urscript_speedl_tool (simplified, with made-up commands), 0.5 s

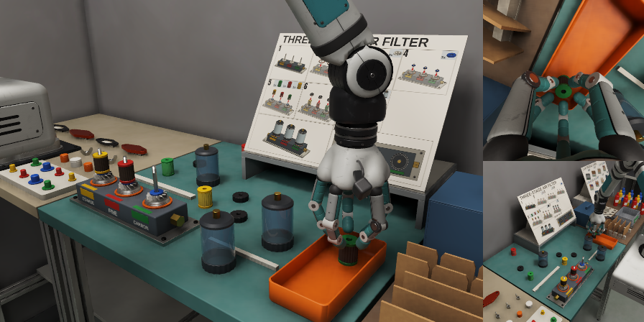R 161 335 591, 0 100 0, -47 0 88, 37, tips 0 -26 146, 25 -8 146, 16 21 146, -16 21 146, -24 -8 146. Base. Camera 391, -1 33 94, 100 3 0

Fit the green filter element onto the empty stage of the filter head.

speedl(in_tool([0.002, 0.017, -0.066, 0.00, 0.00, 0.00]), a=5)
rq_move(162)
set_thumb([0.000, -0.020, 0.000])
set_index([0.020, -0.008, -0.001])
set_middle([0.010, 0.017, 0.000])
set_ring([-0.011, 0.017, 0.000])
set_little([-0.021, -0.006, 0.000])
set_base([0.000, 0.000, 0.000])
